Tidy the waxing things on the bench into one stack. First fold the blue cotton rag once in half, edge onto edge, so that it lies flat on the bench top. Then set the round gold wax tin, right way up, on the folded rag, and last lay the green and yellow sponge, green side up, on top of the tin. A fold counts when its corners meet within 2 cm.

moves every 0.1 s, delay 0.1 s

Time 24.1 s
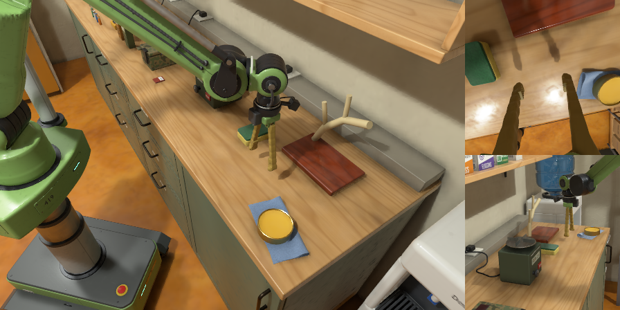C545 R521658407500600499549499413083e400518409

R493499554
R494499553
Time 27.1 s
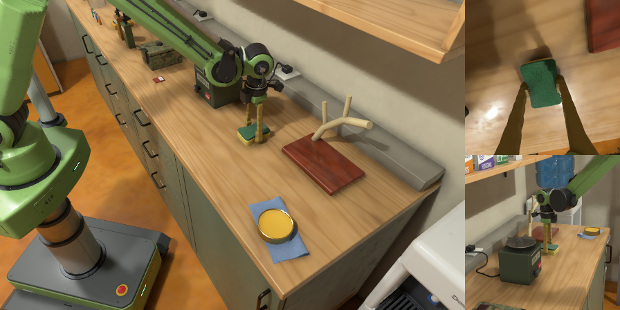C545 R517669444500600500549500413053e405522424

R499478500
R499474501
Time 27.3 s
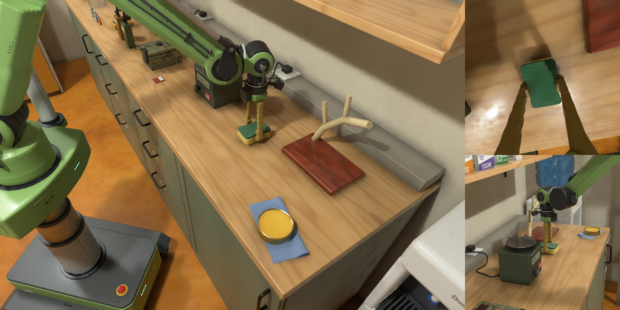C545 R517666444500600500549500413053e404521424

R499478501
R499488500
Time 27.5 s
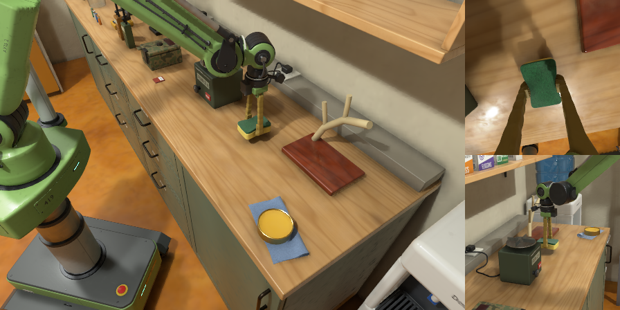C545 R517661444500600500549500413053e401519423

R499495500
hold
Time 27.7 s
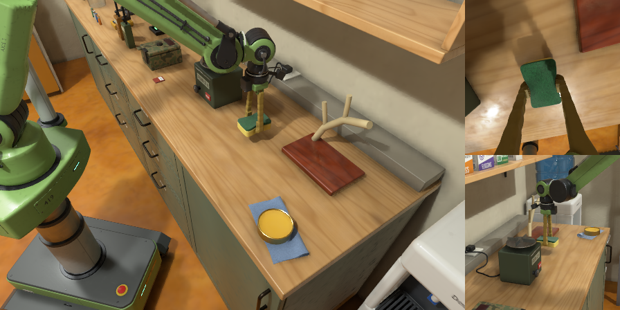C545 R517659444500600500549500413053e399518423

hold
R500499490
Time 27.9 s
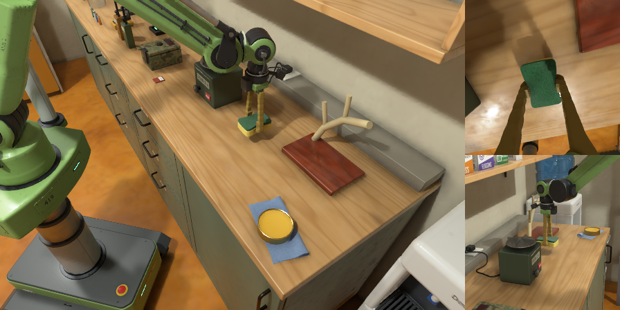C545 R517659444500600500549500413053e399518423

R501498478
R502498466
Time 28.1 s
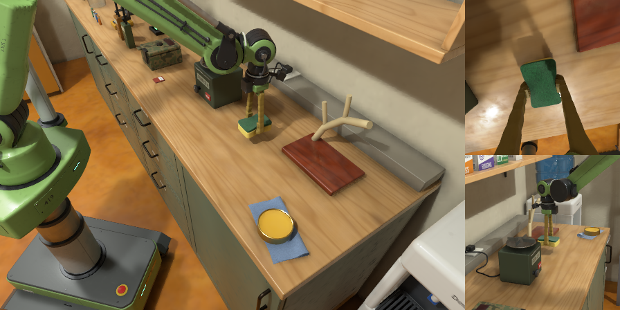C545 R517659441500600500549500413053e399518422

R504497457
R505497451
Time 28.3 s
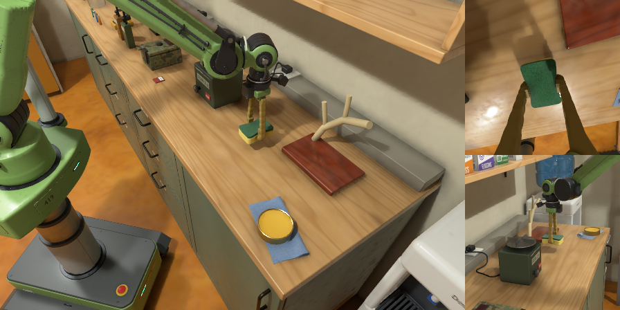C545 R518659432500600500549500413053e399518420

R504497450
R504497448
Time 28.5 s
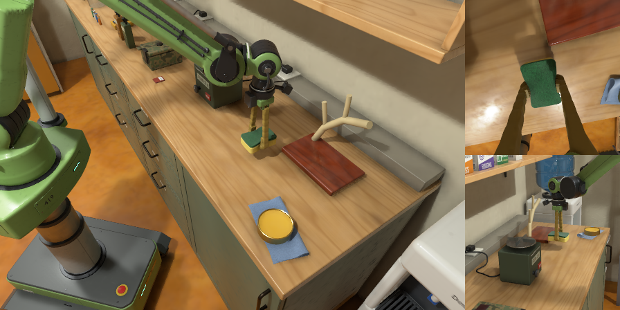C545 R519658421500600500549500413053e399518416

R505497448
R505498449
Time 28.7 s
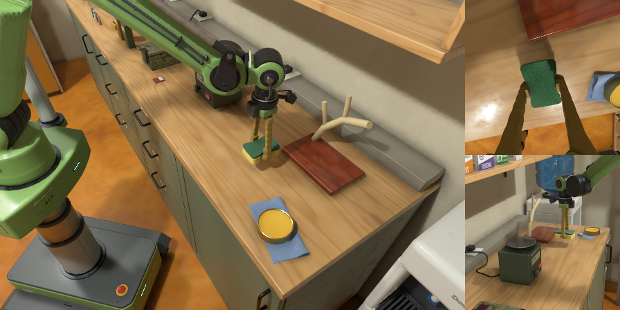C545 R520658410500600501549501413053e400518412

R505497449
R504497449
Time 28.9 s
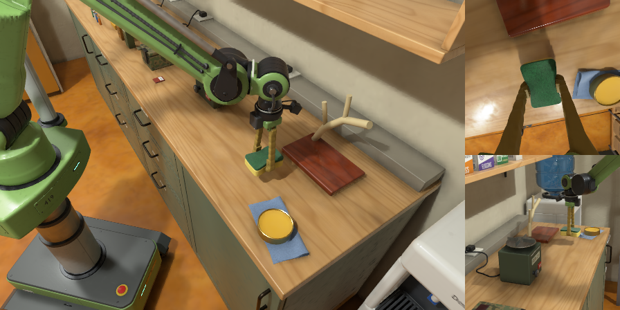C545 R522658398500600501549501413053e400518408

R504497449
R505497448
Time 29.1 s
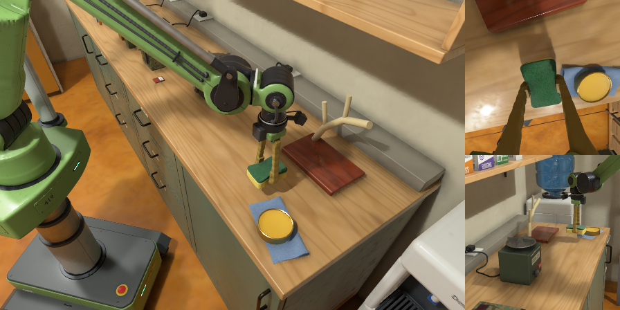C545 R523657387500600501549501413053e401519404

R505497449
R504497451
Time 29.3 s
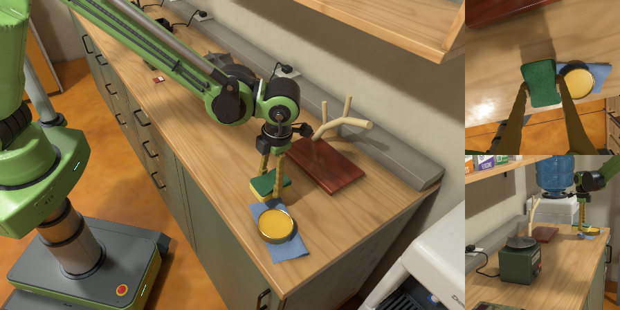C545 R524657375500600501549501413053e403520399

R503498454
R503502464
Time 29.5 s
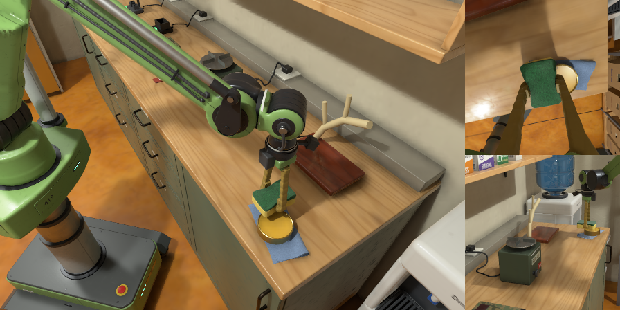C545 R525656364500600501549501413053e404521395

R502506476
R500510487
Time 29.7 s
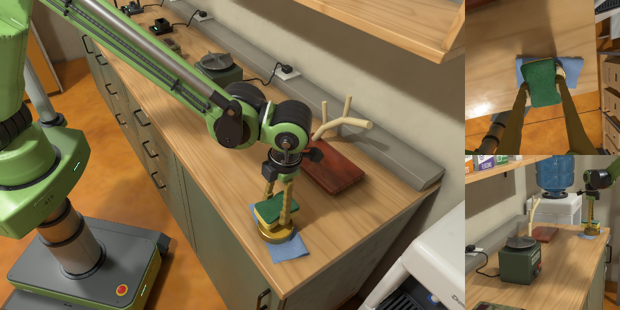C545 R526658357500600501549500413053e405523392

R500512495499500500526
R500507500
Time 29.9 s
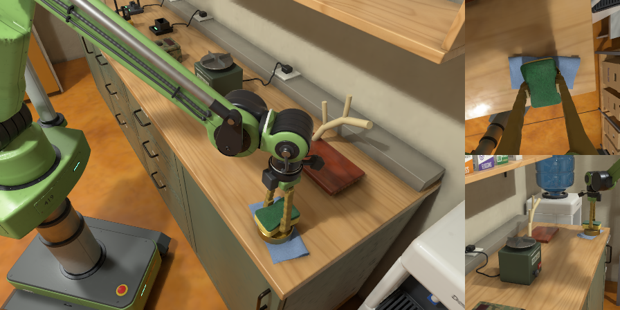C545 R526660355500600500549500413053e407524390

hold
hold
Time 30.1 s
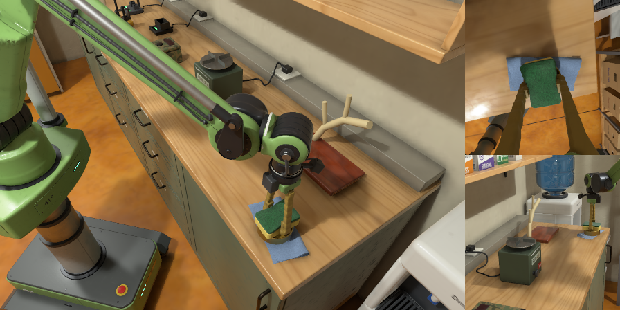C545 R527662355500600500549500413060e408525390

R499499500
hold
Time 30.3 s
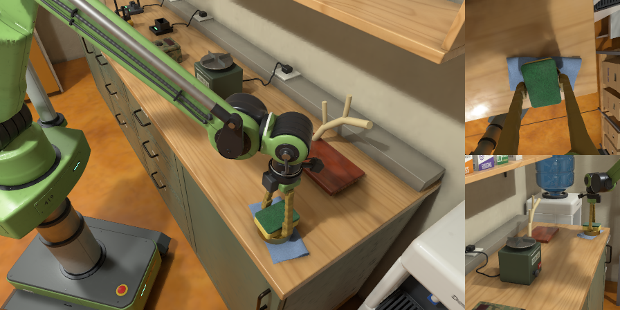C545 R527662355500600500549500413075e408525390

hold
hold
R499489500
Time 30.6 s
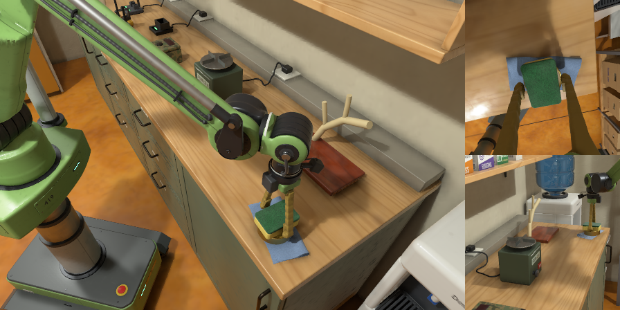C545 R526662355500600500549500413079e408525390

R499479500500500500507
R497472501
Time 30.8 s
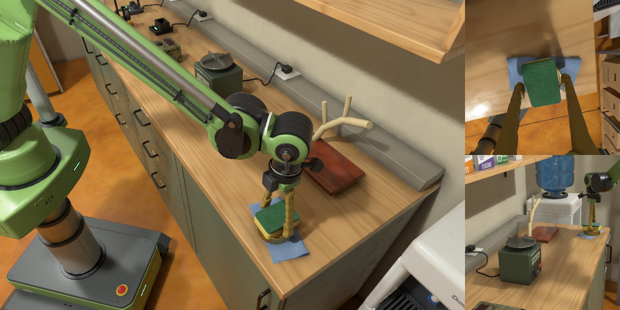C545 R527660355500600500549500413079e407525390

R494469502500500499512
R485466504
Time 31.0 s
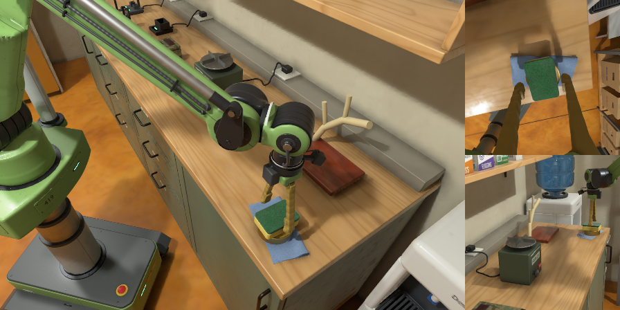C545 R526654355500600500549500413080e404523391

R478466506500500500509
R475469507
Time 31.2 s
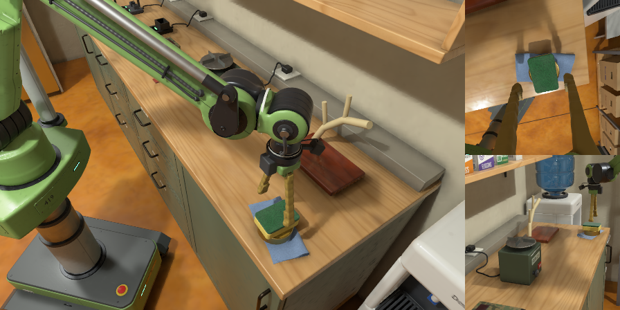C545 R523647356500600500549500413091e399519393

R476474507
R480480506
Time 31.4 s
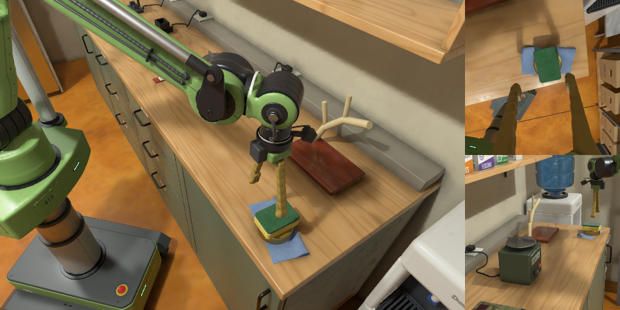C545 R518640357500600500549500413095e392515395

R487486504
R493492502
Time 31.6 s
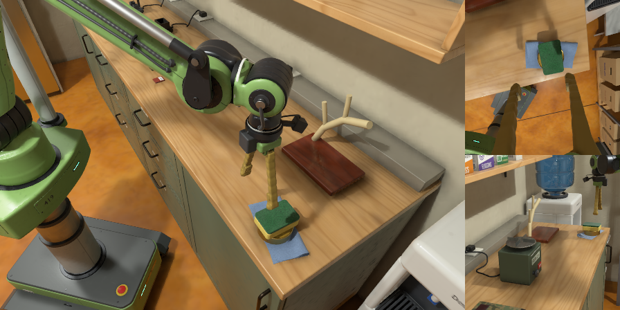C545 R514636359500600500549499413095e387512396

hold
hold
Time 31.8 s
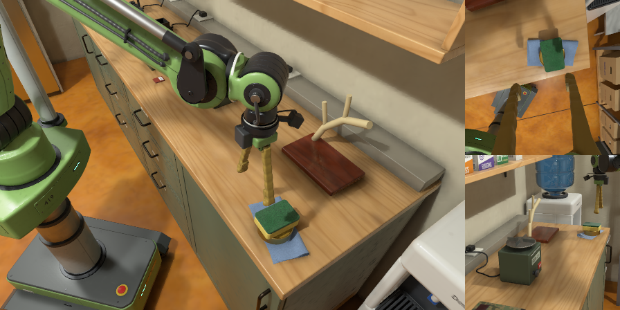C545 R512634359500600500549500413095e385511397

hold
hold
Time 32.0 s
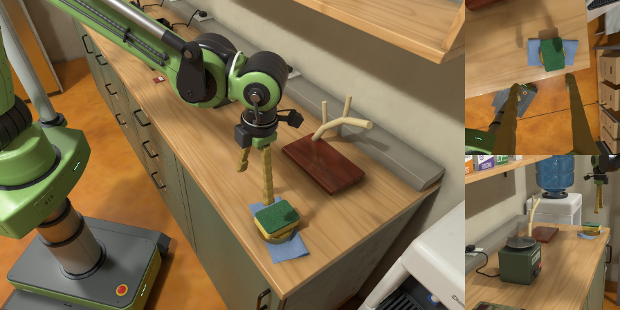C545 R512634359500600500549500413095e385511397

hold
hold
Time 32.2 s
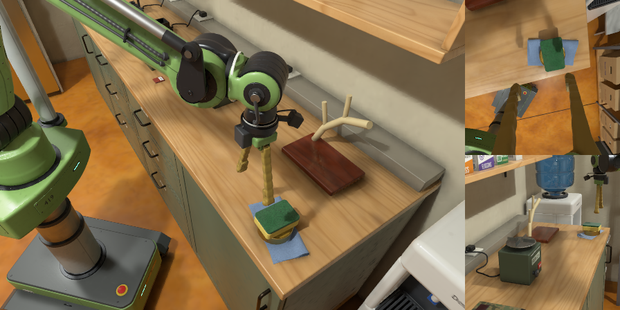C545 R512634359500600500549500413095e385511397

hold
hold
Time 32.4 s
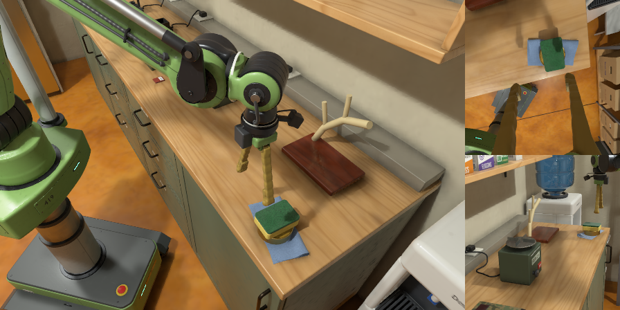C545 R512634359500600500549500413095e385511397

hold
hold
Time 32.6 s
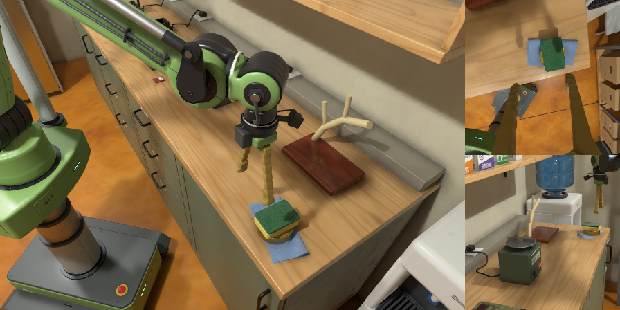C545 R512634359500600500549500413095e385511397

done
